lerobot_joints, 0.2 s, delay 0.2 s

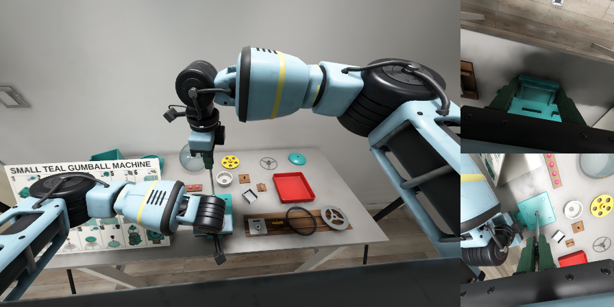R joints 116 8 -93 90 -75 90 0, 415 28 272, 0 0 -100, 99 -16 0, 7. L joints 82 18 -103 115 56 -83 101, 328 28 16, 17 0 -98, 2 100 0, 64. Torso joints 505. Base. Camera 113 -7 577, 74 -6 -67, -8 -100 0
{"right_j1.pos": 115.7, "right_j2.pos": 8.5, "right_j3.pos": -92.5, "right_j4.pos": 89.7, "right_j5.pos": -75.1, "right_j6.pos": 89.8, "right_j7.pos": 0.1, "right_grip.pos": 7, "left_j1.pos": 82.4, "left_j2.pos": 18.4, "left_j3.pos": -103.0, "left_j4.pos": 115.3, "left_j5.pos": 56.2, "left_j6.pos": -83.1, "left_j7.pos": 101.2, "left_grip.pos": 58, "t1.pos": 505.2, "forward.pos": 0.0, "left.pos": 0.0, "turn_left.pos": 0.0}

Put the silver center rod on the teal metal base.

{"right_j1.pos": 118.3, "right_j2.pos": 8.3, "right_j3.pos": -95.8, "right_j4.pos": 90.0, "right_j5.pos": -72.7, "right_j6.pos": 87.3, "right_j7.pos": 41.7, "right_grip.pos": 0, "left_j1.pos": 82.4, "left_j2.pos": 18.5, "left_j3.pos": -102.9, "left_j4.pos": 115.5, "left_j5.pos": 56.2, "left_j6.pos": -83.1, "left_j7.pos": 101.2, "left_grip.pos": 45, "t1.pos": 504.9, "forward.pos": 0.0, "left.pos": 0.0, "turn_left.pos": 0.0}
